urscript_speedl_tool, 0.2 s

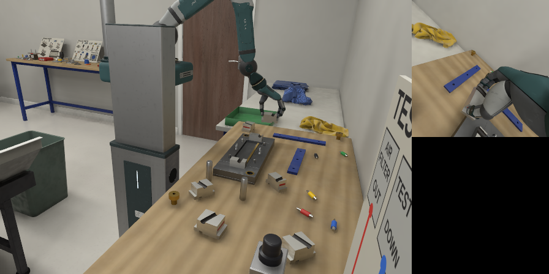R 301 355 1229, 2 99 12, 98 0 -20, 50, tips 16 16 125, 21 80 125, 5 81 125. Base. Camera 490, 1 36 93, 100 -4 0

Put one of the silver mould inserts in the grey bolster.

speedl(in_tool([-0.166, -0.097, 0.010, -0.07, 0.01, 0.35]), a=5)
rq_move(162)
set_thumb([0.000, 0.000, 0.000])
set_index([0.000, 0.000, 0.000])
set_middle([0.000, 0.000, 0.000])
set_base([0.000, 0.000, 0.00])
